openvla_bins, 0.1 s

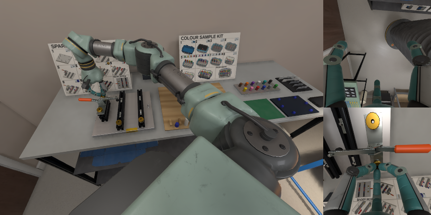R -311 -75 632, -1 66 75, -90 -33 28, 7, tips 0 -11 146, 10 7 146, -10 5 146. L -437 216 103, 0 66 75, 73 -51 45, 142, tips 0 82 147, 71 -41 147, -71 -41 147. Base. Head -43 49. Camera 544, 0 -66 -75

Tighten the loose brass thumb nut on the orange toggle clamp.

128 128 128 128 128 128 17 128 128 128 128 128 128 128 128 128 128 128 128 128 128 128 255 128 128 128 128 128 128 128 128 128 128 128 128 128 128
